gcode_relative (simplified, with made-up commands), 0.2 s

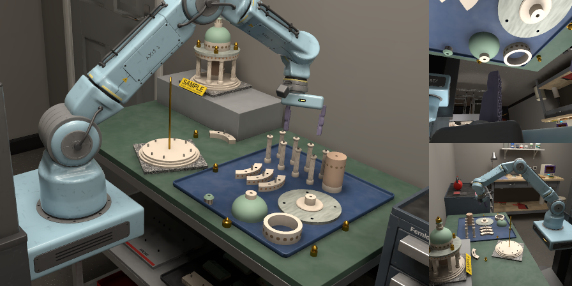R 579 -178 200, -29 -20 -94, 56 -83 0, 72. Camera -429 -1001 729, 61 67 -42, 75 -66 5

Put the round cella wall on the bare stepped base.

G91 G1 X30.7 Y-20.6 Z-12.9 A-4.6 B6.6 C13.1 S72.0
